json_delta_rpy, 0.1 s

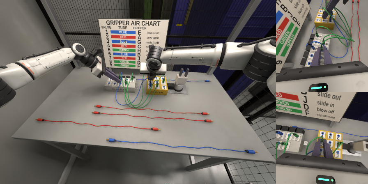R 652 -101 952, 53 -7 -85, -11 -99 2, 13. L 644 111 951, 15 -61 -78, -97 -23 0, 13. Camera 150 -2 1358, 68 -2 -73, -3 -100 0

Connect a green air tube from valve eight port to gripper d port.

{"right": {"position": {"x": 0.1, "y": 0.0, "z": -4.6}, "grip": 0.00}, "left": {"position": {"x": 0.0, "y": -0.2, "z": -5.2}, "grip": 0.00}}
